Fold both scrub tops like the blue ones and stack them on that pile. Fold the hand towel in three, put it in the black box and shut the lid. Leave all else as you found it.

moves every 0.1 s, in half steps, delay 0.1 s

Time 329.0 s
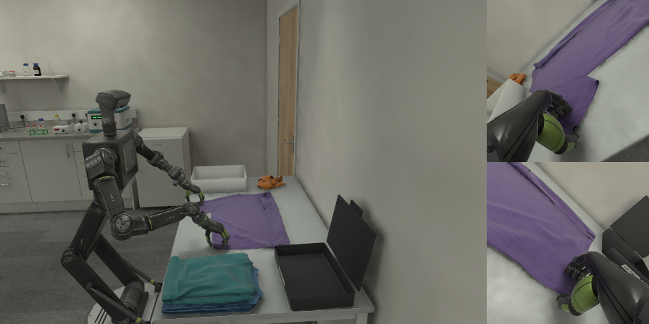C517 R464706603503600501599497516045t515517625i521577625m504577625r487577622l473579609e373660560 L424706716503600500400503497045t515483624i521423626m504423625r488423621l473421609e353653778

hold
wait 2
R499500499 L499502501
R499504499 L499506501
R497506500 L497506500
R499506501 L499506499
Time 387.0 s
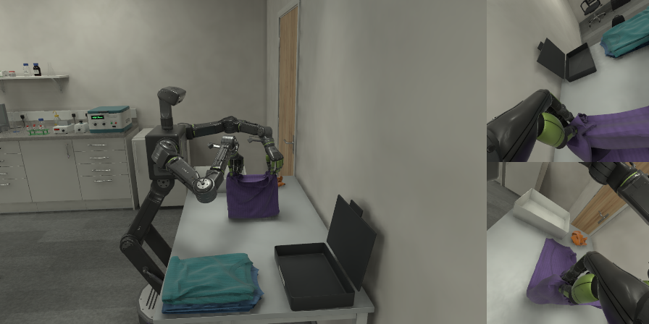C517 R483642669499600500524500597001t518537625i521553627m506553626r488547621l472549609e455631585 L536643670500600500456500590001t517469624i522452625m503454625r487453622l472451609e479594751

L499498499 B500501500
hold
hold
hold
hold
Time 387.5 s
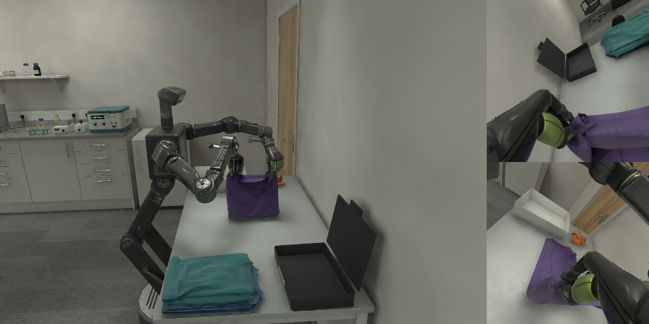C517 R483643669499600500524500597001t518537625i521553627m506553626r488547621l472549609e455631586 L536643670500600500456500590001t517469624i522452625m503454625r487453622l472451609e479594751

hold
hold
R498504514497500500500 L496504516497500500500
R497512533494500500500 L494512533494500500500
R496522551490500499500 L494522552490500499500
R495530564487500499500 L493530565489500497500
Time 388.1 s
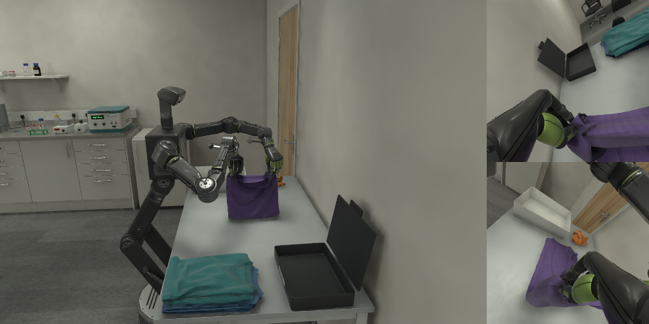C517 R483644672499600498524502597001t518537625i521553627m506553626r488547621l472549609e457632588 L535644673499600498456501590001t517469624i522452625m503454625r487453622l472451609e479595755

R496538568487500499500 L493536571487500499500
R498540567487500499500 L493536568487500499500e486534567
R498542564487500499500 L492538564487500499500e483538564
R496542562487500499500 L492540561489500500500e479542560
R496540562487500499500 L495540561486500500500e479548552
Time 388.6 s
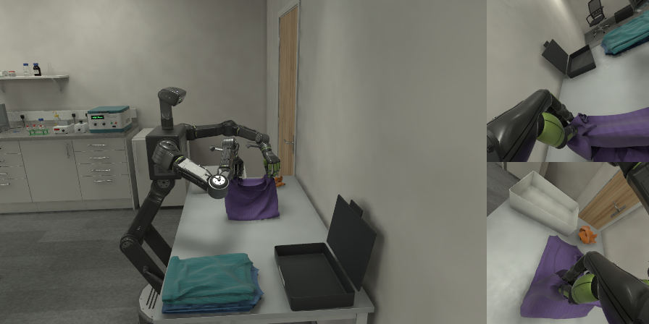C517 R483655688500599486525514596001t518537625i521553627m506553626r488547621l472549609e468635605 L534654690501599487456512589001t517469624i522452625m503454625r487453622l472451609e475604775

R495544561487500499500 L495548561486502500500e476554549
R495542561487500499500 L496544560484502499500
R492548561486500500500 L492552558486500500500
R495542558487500499500 L496544557487500499500
R494548555487500499500 L496548557487500499500
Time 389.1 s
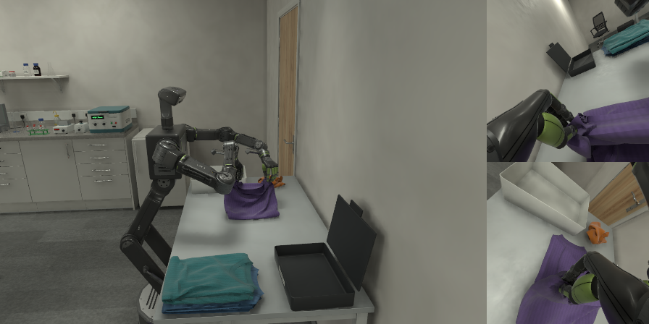C517 R482668707500596472525527593001t518537625i521553626m506553626r488547621l472549609e473638624 L533668707501596472456525586001t517469624i522452625m503454625r487453622l472451609e468617789

R496548554487500499500 L496550554486500500500
R496548554487500499500 L494550552486500500500
R494548552487500499500 L496550554487500499500
R494548552490500499500 L497548555489500500500e478538506
R493548554490500499500e499488565 L496548554489500500500
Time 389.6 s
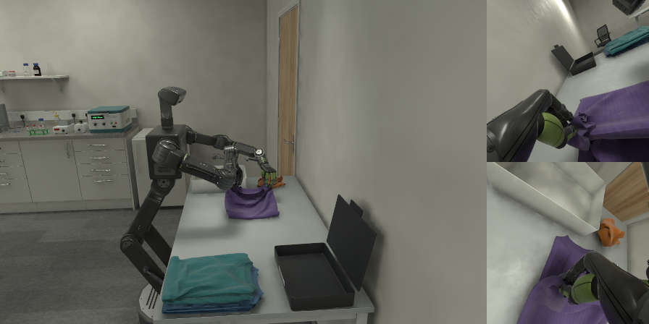C517 R481681721500592460525539589001t518537625i521553626m506553626r488547621l472549609e474640642 L533682722501592461456536582001t517468624i522452625m503454625r487453622l472451609e459632795

R496550554490500499500e502474568 L499546554490500499500
R499550554490500499500e493482571 L497548555490500499500
R497550552492500500500 L497546552489500500500
R497540544493500499500 L496538543492500500500
R497530530496500499500 L496528527494500500500
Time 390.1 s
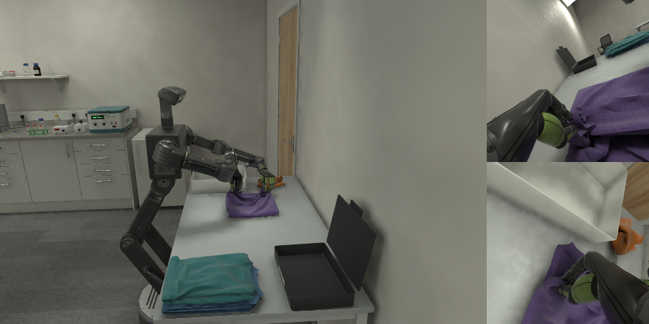C517 R481695736500587451525547584001t518537625i521553626m506553625r488547621l472549609e472638661 L532695737501587451456544578001t517468624i522451625m503454625r487453622l472451609e455641795

R496514513 L498512514
R497502500500500500500
hold
hold
R497498500 L499498499
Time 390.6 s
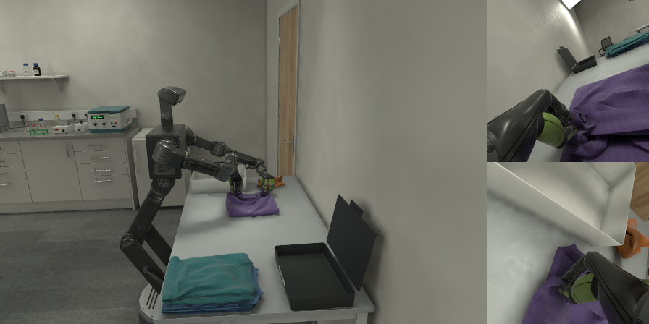C517 R481698738500586450525549584001t518537625i521553626m506553625r488547621l472549609e469638667 L532698740501586450456545577001t517468624i522451625m503454625r487453622l472451609e454643793

hold
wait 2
Lt503464483
Rt502535482i498478490m499492495r499503501l499503500 Lt502468486i497517491m502506495r500497500l499497500
Rt499513494i499496497m498505499r500508500l498512501 Lt500486496i499497500m501491500r500489501l498489501
Rt497489499i500515499m498516500r499527502l499524501 Lt498507500i500483501m500478501r499480501l499477501
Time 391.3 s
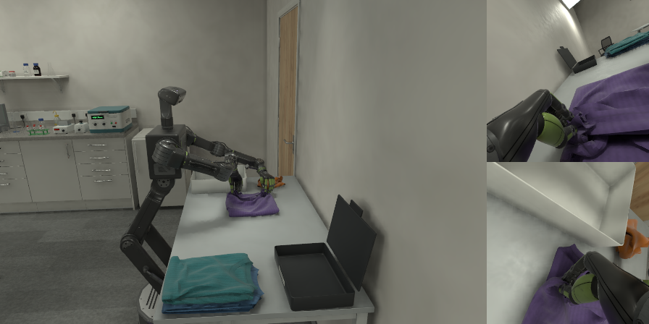C517 R481698739500586450525549584001t518537625i521553627m506553625r487548622l472551609e469639667 L532698740501587450456545577001t517468624i522450625m502453625r487452622l472450609e454643793

Rt497481500i500520499m499520500r500521500l500520500 Lt498515501i500475501m500479501r499479500l500478500
Rt498478500i500521498m499518500r501514500 Lt498519501i499478498m502484499r501486499l502484499
Rt499486500i500512499m500509500r501507499l502507499 Lt499511501i499487499m502489500r501491499l501492499
Rt500496500i500503500l501505499 Lt500503500i499497499r501494499l501496499
Lm500497500
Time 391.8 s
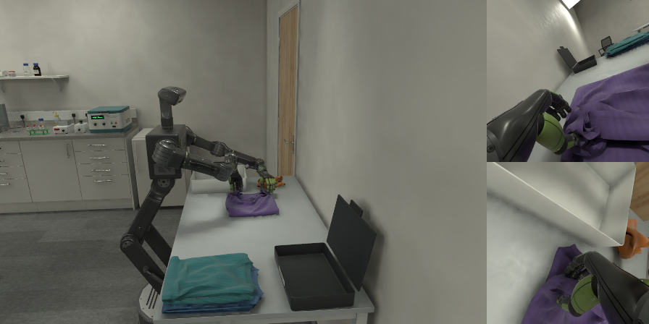C517 R481698739500586450525549584043t515518624i521576625m504575625r488572622l472574610e469639667 L533698740501587450456545577042t515482624i521424625m504427625r487428622l472424609e454643793

Rt500502500m500499500 Lt500499500l501499500
Ri500499500
Rt500501500
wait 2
R496496502514500500500 L496496502513500498500
R495496506527498501500 L496494504525500499500
R495496509533500501500 L497492509533500501500
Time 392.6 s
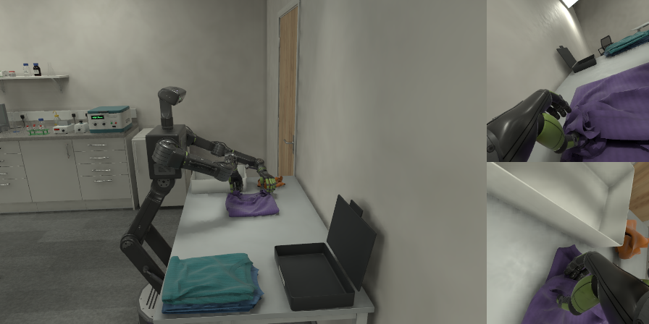C517 R481698739500588453525546585040t515519624i521574625m504574625r488575622l472577609e470639665 L532698740501588453456543579041t515481624i521425625m504426625r487425621l473423609e454642794

R496494510533500501500 L497492511533500501500
R499488513533500501500 L498488514531500499500
R497482511531500499500 L496482513530500501500e513454512
R497470506528500499500e509498462 L497470506528500502500
R497460497524500501500e517482461 L499458499525500499500
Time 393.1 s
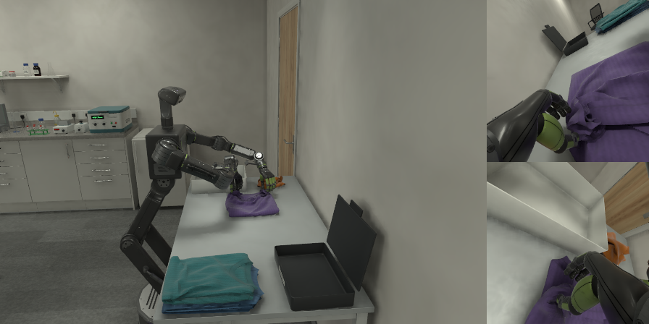C517 R480696744501598481525519595040t515519624i521574625m504574625r488575622l472577609e470645654 L532696745501598480456518588041t515481624i521425625m504426625r487425621l473423609e456632799

R498454493518500501500e516480466 L496452493520500499500
R500450492516500501500 L497448492516500501500
R500448492513500501500 L498448490513500501500
R498452490510500501500 L498452490510500501500
R498468493 L498468493
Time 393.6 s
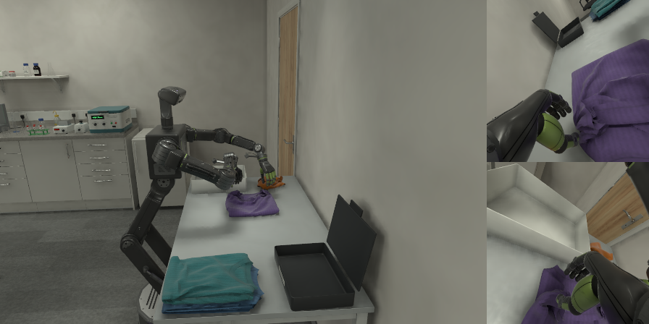C517 R480684743500600498524502597040t515519624i521574625m504574625r488575622l472577609e473641645 L532685744500600498456502590041t515481624i521425625m504426625r487425621l473423609e458620801

hold
hold
hold
B500500499
B500504493
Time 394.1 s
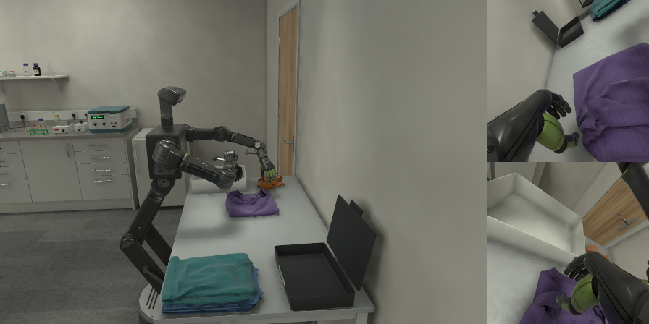C517 R481681743500600500524500597040t515519624i521574625m504574625r488575622l472577609e474640643 L532681744500600500456500590041t515481624i521425625m504426625r487425621l473423609e459618801

B501509480
B502516465
B503522452
B503527441
B504531433
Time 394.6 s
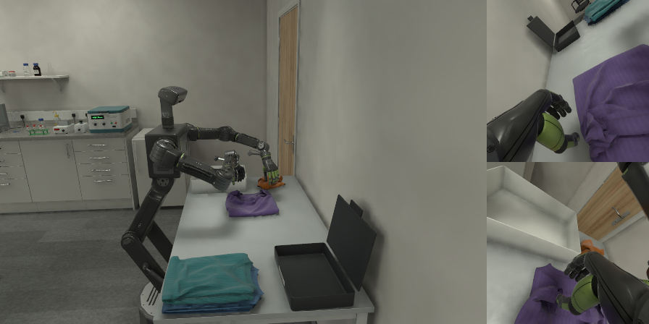C517 R484681740500600500532500595040t515519624i521574625m504574625r488575622l472577609e469640642 L536681738500600500462500593041t515481624i521425625m504426625r487425621l473423609e469618800

B504533428
B504534426
B505533427
B505531432
B504528439
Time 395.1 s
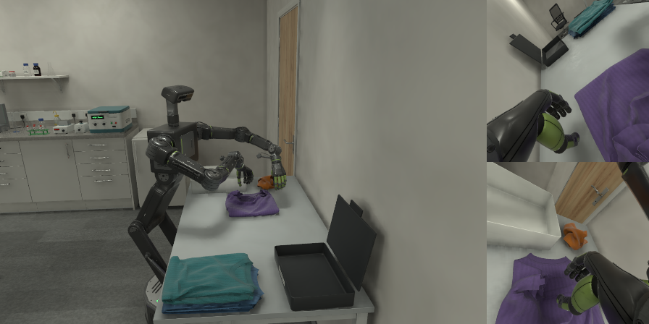C517 R497681731500600500557500582040t515519624i521574625m504574625r488575622l472577609e456640641 L546681714500600500490500600041t515481624i521425625m504426625r487425621l473423609e498618793

B503523448
B502517460
B501511474
B500505489
hold
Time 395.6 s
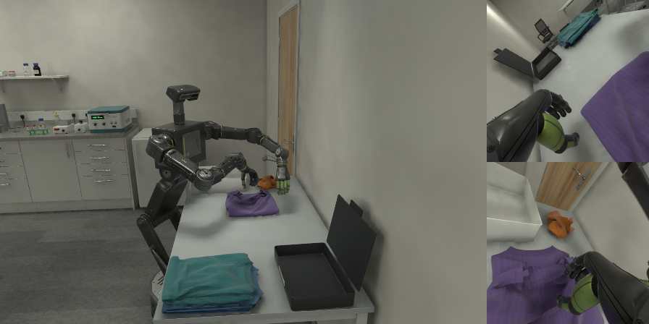C517 R504681723500600500571500571040t515519624i521574625m504574625r488575622l472577609e447640641 L549681698500600500508500600041t515481624i521425625m504426625r487425621l473423609e515618784

hold
hold
hold
R496496493500508500500t500495500i500505500m500505500r500505500l501505500 L496498499t500505500i500495500m500495500r500495500l500495500
R491492486500516500500t500492500i500508500m500508500r500508500l501508500 L493496496t500508500i500493500m500492500r500492500l500492500
